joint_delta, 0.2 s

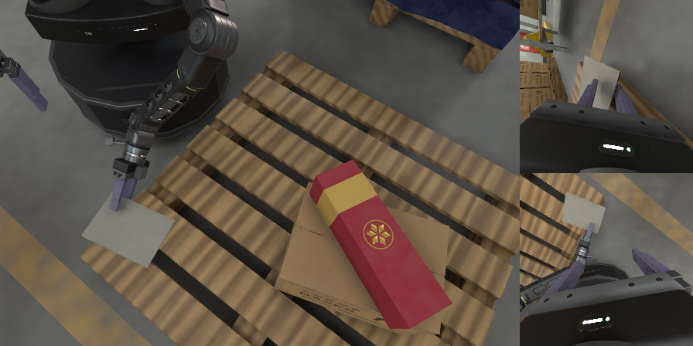R joints -18 19 -7 103 -19 64 20, 489 -162 523, 0 0 -100, 0 -100 0, 110. L joints 19 98 22 91 -15 -44 -147, 556 -88 125, 68 -45 -57, -48 31 -82, 38. Torso joints 80. Camera 962 255 1050, -44 8 -90, 15 99 2

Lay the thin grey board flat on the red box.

L505498499509490492503462
